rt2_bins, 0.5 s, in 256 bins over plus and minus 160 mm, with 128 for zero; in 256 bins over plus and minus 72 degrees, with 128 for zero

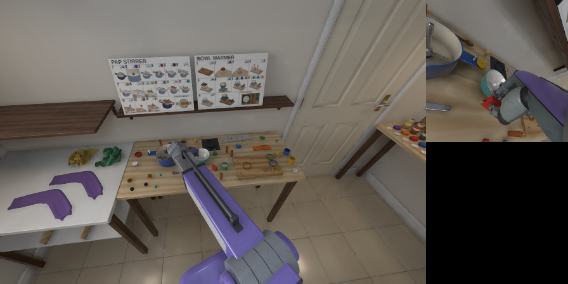R 677 -28 122, -9 -10 -99, 69 -72 1, 9, tips 15 35 121, 24 59 122, 7 60 122, -8 28 64, -17 31 56. Base. Camera 31 136 892, 66 -31 -69, -43 -90 0

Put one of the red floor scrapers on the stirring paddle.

0 210 166 132 124 127 159 255 128 128 128 128 128 128 128 128 128 128 128 128 128 128 128 128 128 128
